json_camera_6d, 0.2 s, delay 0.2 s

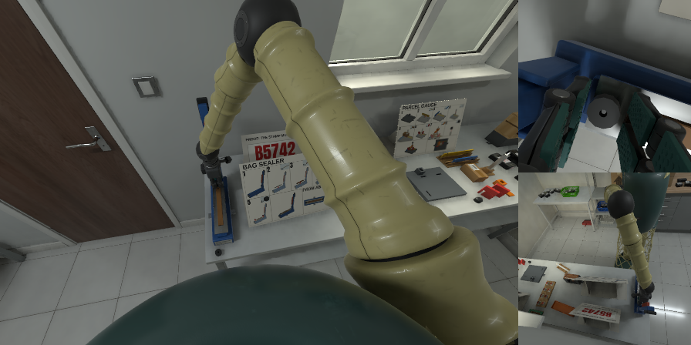R -198 41 947, -2 55 83, 20 82 -54, 36. Base. Head -8 49. Camera 849, 0 -66 -76
{"arm": {"position": [-0.198, 0.041, 0.947], "rotation": [0.980, -0.154, 0.128, 0.199, 0.820, -0.537], "gripper": 0.036}, "base": [0.000, 0.000, 0.000], "head": [-0.132, 0.856]}

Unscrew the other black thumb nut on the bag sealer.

{"arm": {"position": [-0.197, 0.040, 0.948], "rotation": [0.980, -0.153, 0.127, 0.198, 0.820, -0.537], "gripper": 0.020}, "base": [0.000, 0.000, 0.000], "head": [-0.134, 0.854]}
